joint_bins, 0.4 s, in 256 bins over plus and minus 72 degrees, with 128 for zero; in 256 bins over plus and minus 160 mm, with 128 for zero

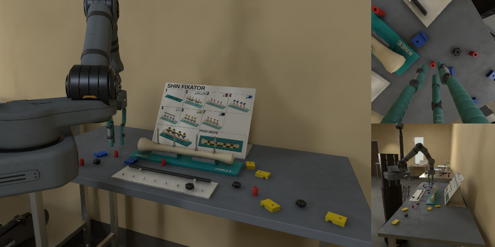R joints -14 -57 38 106 -11 41 -71, 332 387 915, 0 0 -100, -75 -66 0, 34. Torso joints 799. Base. Camera 109 -679 1273, 43 87 -26, 90 -44 2

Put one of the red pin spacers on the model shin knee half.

128 128 131 128 129 125 128 67 128 128 128 128
